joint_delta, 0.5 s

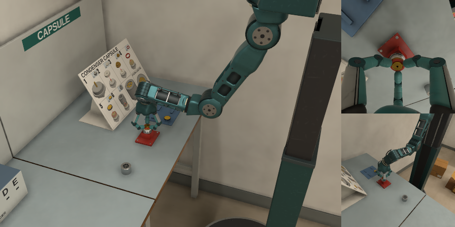R joints -8 19 80 -38 -87 -108, 516 -10 63, 1 0 -100, -41 91 0, 28, tips 0 -24 136, 18 11 136, -18 11 137. Torso joints 811. Base. Camera -87 1129 1056, 32 -75 -58, -92 -40 0

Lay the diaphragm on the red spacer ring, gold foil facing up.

R500500500500500500515t500492500i509505500m492505500 B500500500
